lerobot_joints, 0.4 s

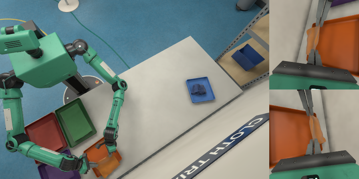R joints 68 26 -70 72 -107 50 118, 801 -71 872, 46 50 -74, 83 5 55, 4. L joints 56 18 -51 75 51 -61 -54, 795 45 874, 52 -44 -73, -83 -6 -55, 3. Torso joints 596. Base. Camera 834 250 2015, -31 17 -94, 53 85 -1
{"right_j1.pos": 67.6, "right_j2.pos": 25.9, "right_j3.pos": -70.2, "right_j4.pos": 71.6, "right_j5.pos": -107.0, "right_j6.pos": 49.7, "right_j7.pos": 117.7, "right_grip.pos": 4, "left_j1.pos": 56.4, "left_j2.pos": 18.3, "left_j3.pos": -51.1, "left_j4.pos": 75.0, "left_j5.pos": 50.6, "left_j6.pos": -60.9, "left_j7.pos": -54.0, "left_grip.pos": 2, "t1.pos": 596.2, "forward.pos": 0.0, "left.pos": 0.0, "turn_left.pos": 0.0}

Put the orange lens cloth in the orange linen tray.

{"right_j1.pos": 65.5, "right_j2.pos": 28.1, "right_j3.pos": -70.9, "right_j4.pos": 76.3, "right_j5.pos": -109.8, "right_j6.pos": 48.2, "right_j7.pos": 120.8, "right_grip.pos": 3, "left_j1.pos": 53.5, "left_j2.pos": 19.8, "left_j3.pos": -51.7, "left_j4.pos": 79.5, "left_j5.pos": 48.1, "left_j6.pos": -60.1, "left_j7.pos": -51.5, "left_grip.pos": 0, "t1.pos": 596.3, "forward.pos": 0.0, "left.pos": -0.1, "turn_left.pos": 0.0}
